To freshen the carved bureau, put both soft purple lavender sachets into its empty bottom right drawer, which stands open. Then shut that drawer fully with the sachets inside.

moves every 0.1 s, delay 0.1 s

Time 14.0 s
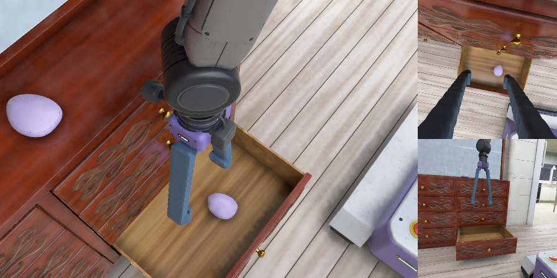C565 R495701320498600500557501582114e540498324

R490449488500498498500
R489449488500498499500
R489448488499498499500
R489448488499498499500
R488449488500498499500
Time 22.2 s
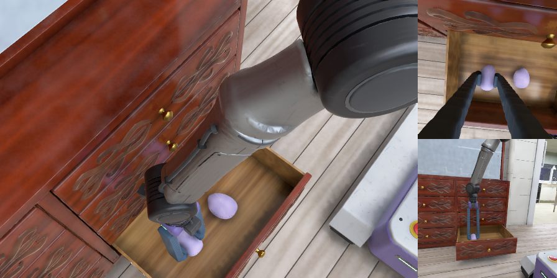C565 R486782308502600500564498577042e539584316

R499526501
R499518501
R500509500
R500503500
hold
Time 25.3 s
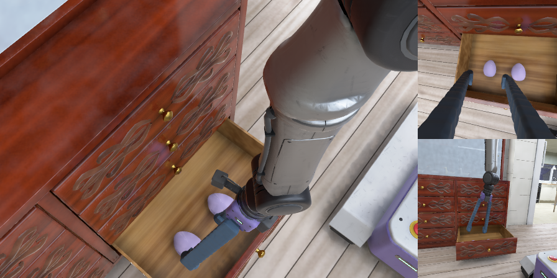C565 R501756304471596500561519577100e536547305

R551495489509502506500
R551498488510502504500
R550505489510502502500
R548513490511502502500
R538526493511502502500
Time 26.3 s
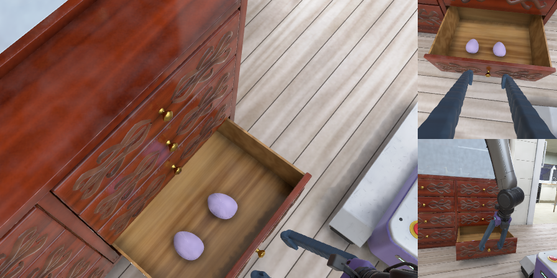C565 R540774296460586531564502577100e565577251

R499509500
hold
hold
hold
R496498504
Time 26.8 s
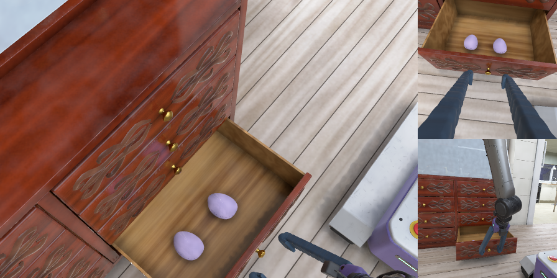C565 R540780296461586532564501577100e566582251

R491498508
R485499512
R481498515500500500500
R476498520
R470499524
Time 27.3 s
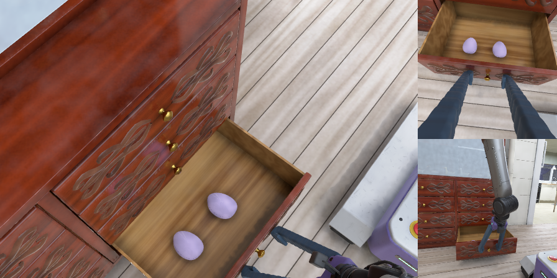C565 R534780301462587532564500577100e561582258

R467499527
R465498528
R464497529
R464497529
R464497529
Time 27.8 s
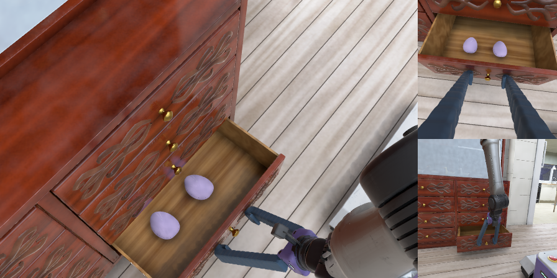C565 R517781315462587532564500577100e549581279

R465498529
R465498529
R465498530
R467498529
R469498527
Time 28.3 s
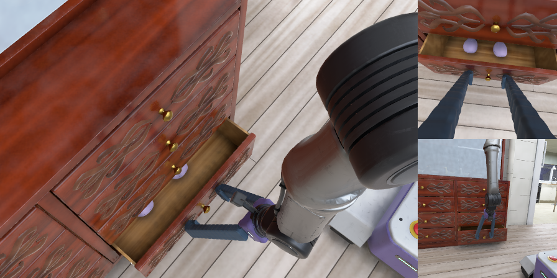C565 R497781331462587531564500577100e542580299

R474497523
R478497519
R484497514
R489498509
hold
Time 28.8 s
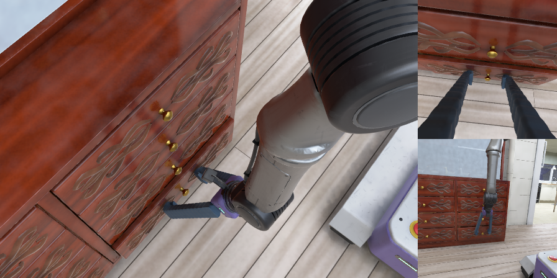C565 R484780343462587532564500577100e539581312

R498498501
hold
hold
R499498501
R498498502
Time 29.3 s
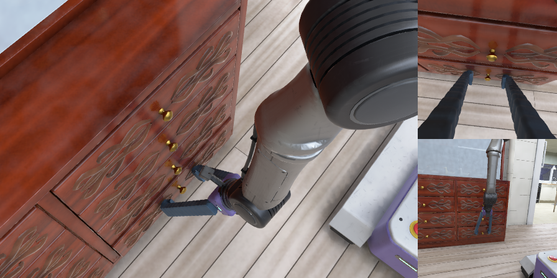C565 R483780344461587532564500577100e539582313

R497498502
R497498502
R497498502
R497498502
R498498502
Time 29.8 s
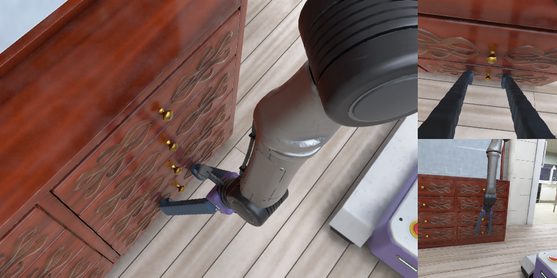C565 R482780345461587532564500577100e539582314

R497498502
R496498503
hold
R500498500
hold
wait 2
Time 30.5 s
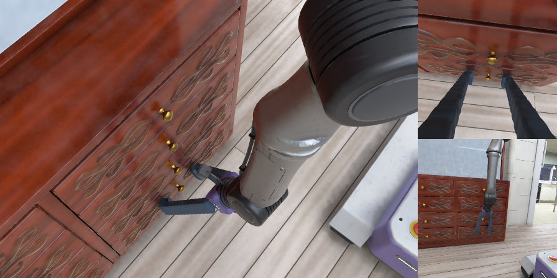C565 R481780345461586532564500577100e539582314

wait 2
R505497495
R512495490
R521490483
R528486478
R530479476
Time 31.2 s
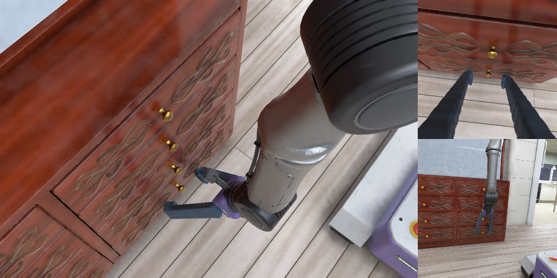C565 R486779341461586531564501577100e539579310

R529474477
R526472480
R521474483
R516480488
R510486493
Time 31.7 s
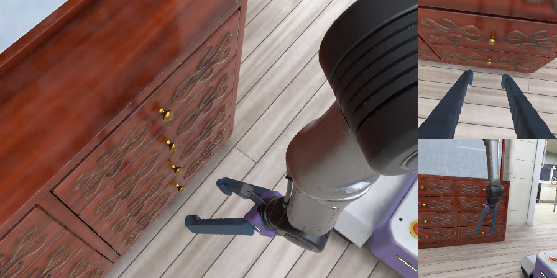C565 R501766329460586531563501577100e540567295

R505493497
R501496498
hold
hold
hold
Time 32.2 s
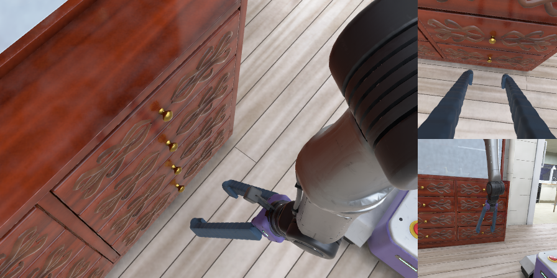C565 R503763326461586532564501577100e540563292

hold
hold
hold
hold
hold
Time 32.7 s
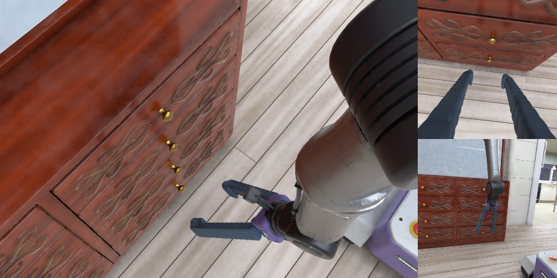C565 R503763326461586532564500577100e540563292

hold
hold
hold
hold
hold
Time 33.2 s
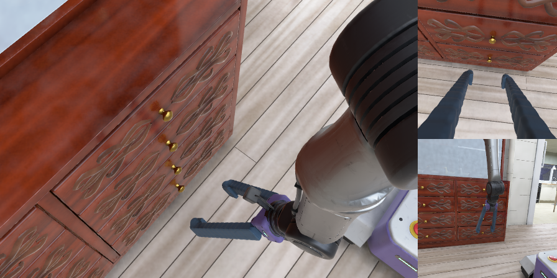C565 R503763326461586532564500577100e540563292

done
